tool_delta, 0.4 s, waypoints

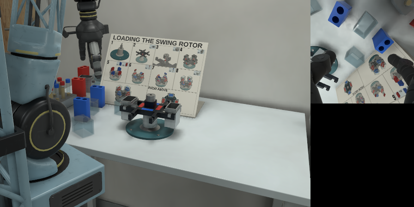R -211 334 1228, 9 100 3, -30 0 95, 100, tips 0 -63 176, 30 125 157, 0 60 178, -30 122 159. Base. Camera 514, 1 36 93, 100 -3 0

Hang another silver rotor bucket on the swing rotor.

R542584495499514452501t500500500i500500500m500500501r500503497
